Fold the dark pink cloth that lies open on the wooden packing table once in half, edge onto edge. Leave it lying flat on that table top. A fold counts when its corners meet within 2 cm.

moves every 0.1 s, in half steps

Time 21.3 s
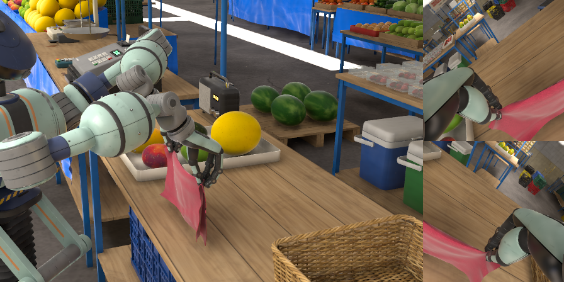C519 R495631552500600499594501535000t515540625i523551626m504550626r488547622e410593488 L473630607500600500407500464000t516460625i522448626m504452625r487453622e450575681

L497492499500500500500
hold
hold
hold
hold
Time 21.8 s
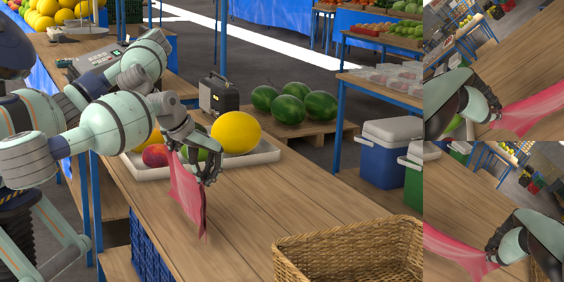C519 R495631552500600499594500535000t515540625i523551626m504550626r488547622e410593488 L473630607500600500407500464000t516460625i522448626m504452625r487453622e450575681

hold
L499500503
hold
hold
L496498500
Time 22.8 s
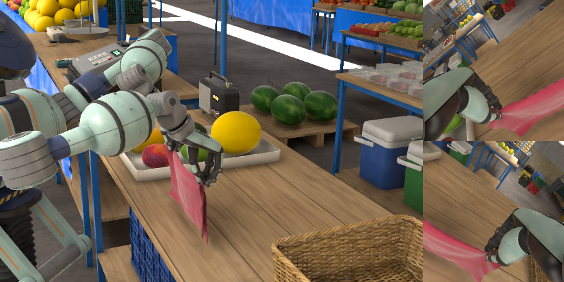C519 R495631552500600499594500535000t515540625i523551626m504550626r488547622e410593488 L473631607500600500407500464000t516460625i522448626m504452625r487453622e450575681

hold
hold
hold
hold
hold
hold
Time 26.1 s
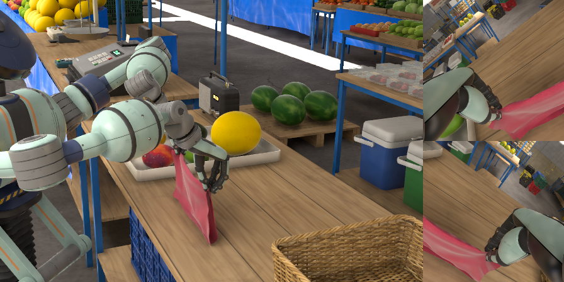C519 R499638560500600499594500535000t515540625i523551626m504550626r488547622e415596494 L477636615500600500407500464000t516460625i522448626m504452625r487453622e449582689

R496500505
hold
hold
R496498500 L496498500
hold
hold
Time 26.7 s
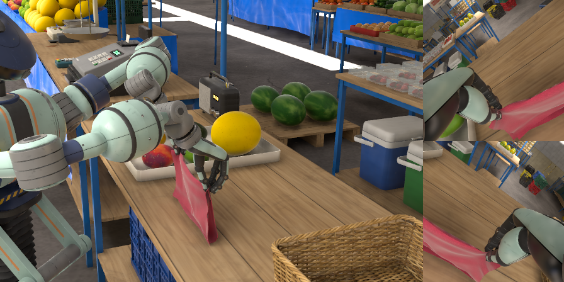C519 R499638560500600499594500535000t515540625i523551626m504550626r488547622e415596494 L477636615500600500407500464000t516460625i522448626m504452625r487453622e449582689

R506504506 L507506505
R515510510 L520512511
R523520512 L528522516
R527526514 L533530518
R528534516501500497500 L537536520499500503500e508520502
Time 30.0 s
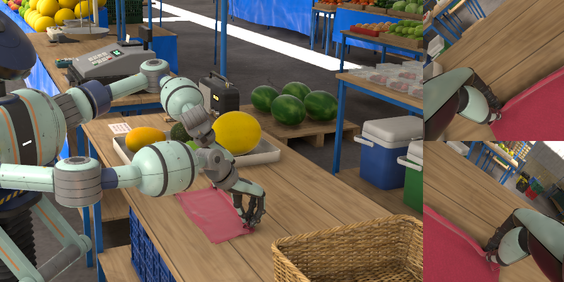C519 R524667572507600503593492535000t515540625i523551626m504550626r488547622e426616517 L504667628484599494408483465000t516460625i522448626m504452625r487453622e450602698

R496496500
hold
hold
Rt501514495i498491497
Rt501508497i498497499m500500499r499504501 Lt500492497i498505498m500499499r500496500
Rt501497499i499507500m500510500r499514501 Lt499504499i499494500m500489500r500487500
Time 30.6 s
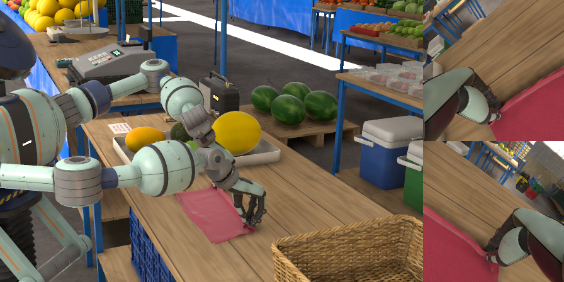C519 R524667572507600503593492535000t514539625i522551626m504551626r487550622e426616517 L504667628484599494408483465000t515459625i522447626m503450625r487450622e450602698

Rt501489499i499514500m500512500r500516500 Lt499512500i499486501m501487500r500484500
Rt501488500i500516501m500514500r501510499 Lt500513500i500487499m501487500r500489500
Ri500510499r501507499 Li500492499m500491500r500492500
Ri500503499r500504500 Li500498499m500495500r500496500
Rt500499500 Lt500501500
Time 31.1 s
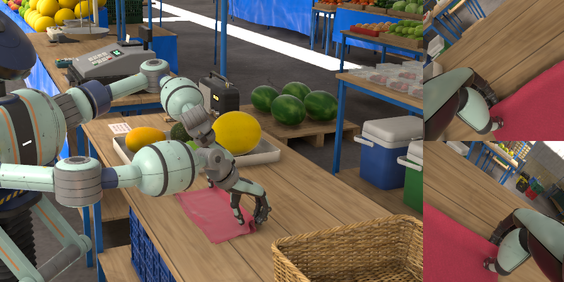C519 R524667572507600503593492535023t515528624i521566625m504566626r488566622e426616517 L504667628484599494408483465023t515472624i521434625m504434625r487434622e450602698

R494494501 L498496501
R498480504 L501482502
R500460504 L505462504
R498438504 L502440503
R491420501 L494422501
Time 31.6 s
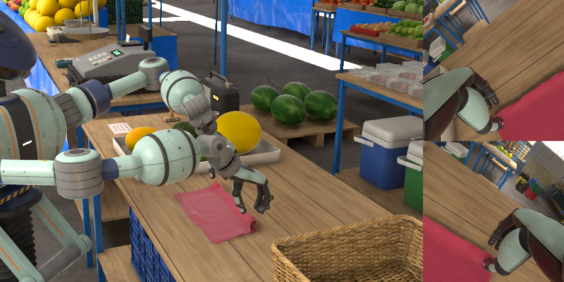C519 R525657573507600503593492535023t515528624i521566625m504566626r487566622e427612518 L505658628484599494408483465024t515472625i521434625m504434625r487434622e449600698

R478414494 L480412493
R462414487 L464414486e505464481
R448422482 L450424481e504462479
R439436478 L440438480e503466482
R437454479 L437454479
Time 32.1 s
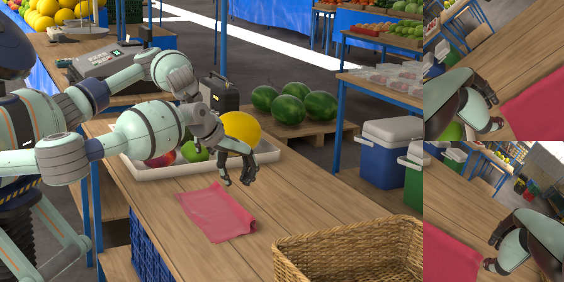C519 R513637568508600503593491535023t515528624i521566625m504566626r487566622e422600508 L493638624485599494408483465024t515472625i521434625m504434625r487434622e446592698

R443468482500500500500 L445468481
R464484491 L466484490
hold
L498500501
hold
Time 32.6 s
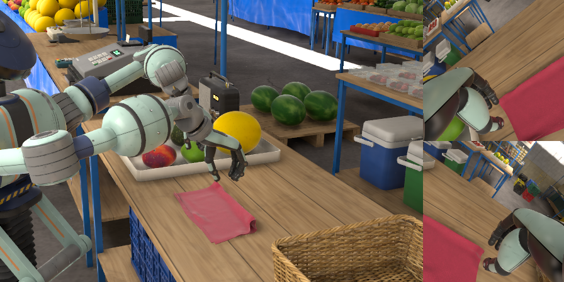C519 R508634566508600503593492535023t515528624i521566625m504566626r487566622e418596501 L488635622484599494408483465024t515472625i521434625m504434625r487434622e446590697

hold
R495498499
hold
L498498501
hold
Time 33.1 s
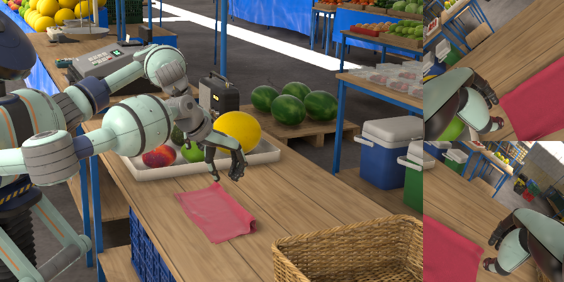C519 R508634566508600503593492535023t515528624i521566625m504566626r487566622e418596501 L488635622484599494408483465024t515472625i521434625m504434625r487434622e446590697

hold
hold
R509520508501500502500
R525546515502500503500 L497498502
R532564519504500507500
R531570517507498508500
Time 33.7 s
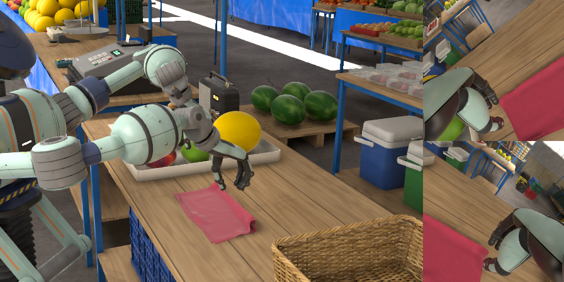C519 R512643569504600505594494535023t515528624i521566625m504566626r487566622e422602506 L488635622484599494408483465024t515472625i521434625m504434625r487434622e446590697

R527568514506498506500
R520560511503500505500
R515550510
R512540509
R509530508
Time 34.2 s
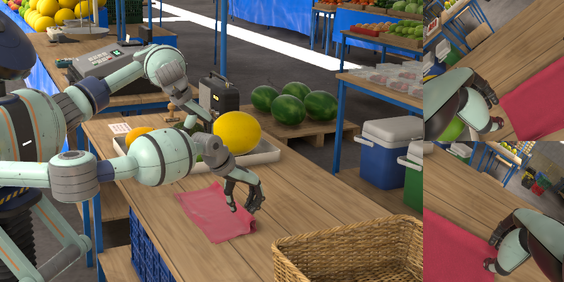C519 R519659572500600507593498535023t515528624i521566625m504566626r487566622e426612514 L488635622484599494408483465024t515472625i521434625m504434625r487434622e446590697

R508524507
R508522507
R507518505
R506518506
R503518505
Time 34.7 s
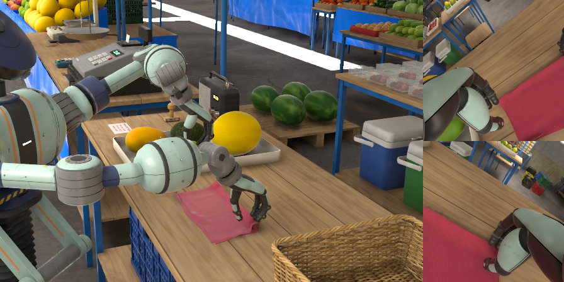C519 R523665573500600507593497535023t515528624i521566625m504566626r487566622e427616519 L488635622484599494408483465024t515472625i521434625m504434625r487434622e446590697

R500516504
R499514503
R497512502
R494508501
hold
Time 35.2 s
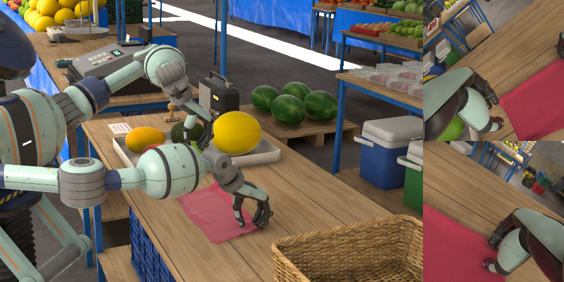C519 R525670574500600507593497535023t515528624i521566625m504566625r487566622e427619522 L488635622484599494408483465024t515472625i521434625m504434625r487434622e446590697

hold
R493484500
R491466501
R488446500
R485432497
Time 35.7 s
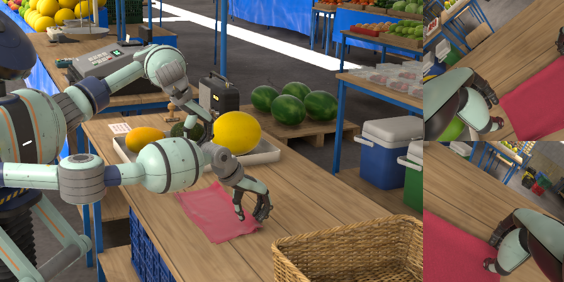C519 R524665574500600507593497535023t515528624i521566625m504566626r487566622e427615521 L488635622484599494408483465024t515472625i521434625m504434625r487434622e446590697

R477422492
R469420490
R461424488
R453430483
R445438481500500500500
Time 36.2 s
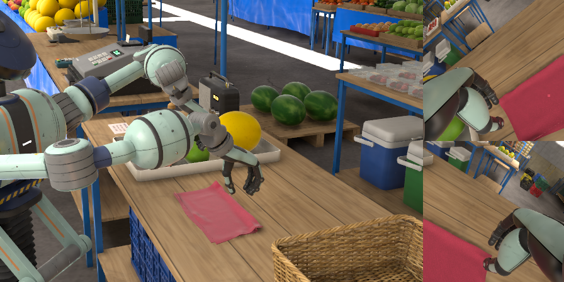C519 R516643571501600507594497535023t515528624i521566625m504566626r487566622e424604511 L488635622484599494408483465024t515472625i521434625m504434625r487434622e446590697

R440450480
R442464480e481482460
R451476482
R469488490
R487496498
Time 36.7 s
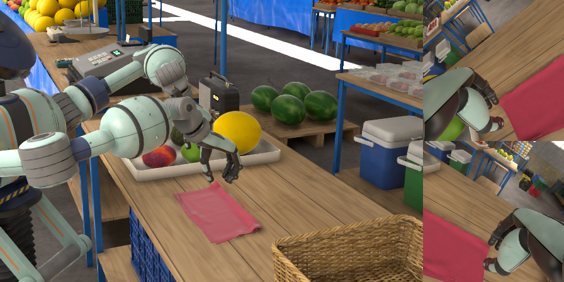C519 R504635566501600508594496535023t515528624i521566625m504566626r487566622e417597498 L488635622484599494408483465024t515472625i521434625m504434625r487434622e446590697

hold
hold
hold
hold
hold
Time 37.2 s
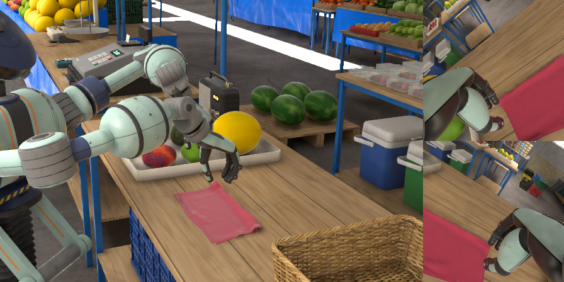C519 R504635566500600508594497535023t515528624i521566625m504566626r487566622e417597499 L488635622484599494408483465024t515472625i521434625m504434625r487434622e446590697

hold
hold
hold
hold
hold
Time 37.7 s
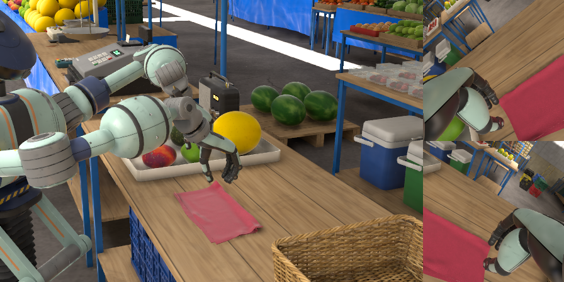C519 R504635566500600508594497535023t515528624i521566625m504566626r487566622e417597499 L488635622484599494408483465024t515472625i521434625m504434625r487434622e446590697

done
